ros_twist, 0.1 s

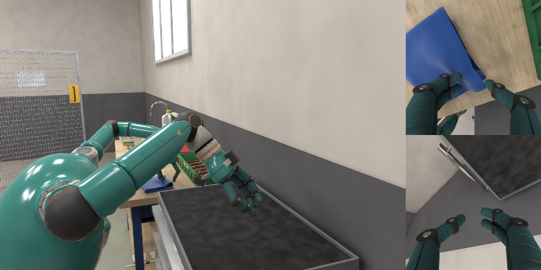R 495 -486 1176, 55 -32 -77, 60 79 9, 27, tips 0 -23 145, 12 22 146, -12 22 146. L 451 393 951, -1 2 -100, 89 -45 -2, 41, tips 0 30 145, 12 -29 146, -12 -29 147. Camera 203 -1064 1469, 28 94 -19, 96 -29 -2

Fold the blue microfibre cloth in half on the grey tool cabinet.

right_twist: {linear: {x: 0.000, y: 0.000, z: 0.000}, angular: {x: 0.00, y: 0.00, z: 0.00}}
right_gripper: {position: 0.028}
right_thumb: {thumb_x: 0.000, thumb_y: 0.000, thumb_z: 0.000}
right_index: {index_x: 0.000, index_y: 0.000, index_z: 0.000}
right_middle: {middle_x: 0.000, middle_y: 0.000, middle_z: 0.000}
left_twist: {linear: {x: -0.002, y: -0.021, z: -0.007}, angular: {x: 0.00, y: 0.00, z: -0.57}}
left_gripper: {position: 0.042}
left_thumb: {thumb_x: 0.000, thumb_y: 0.000, thumb_z: 0.000}
left_index: {index_x: 0.000, index_y: 0.000, index_z: 0.000}
left_middle: {middle_x: 0.000, middle_y: 0.000, middle_z: 0.000}
